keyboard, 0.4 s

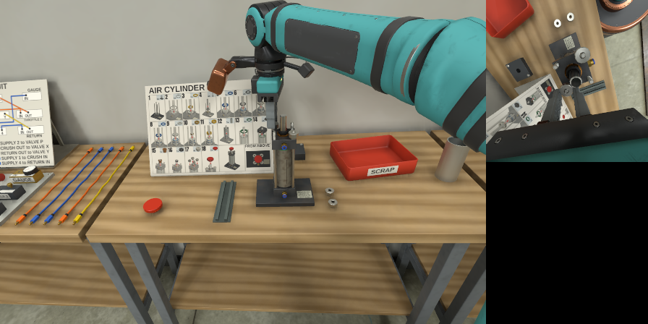R 47 313 646, 0 100 0, -24 0 -97, 22. Base. Camera 539, -5 56 83, 100 9 0

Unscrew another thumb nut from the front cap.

> s1 q20 x10
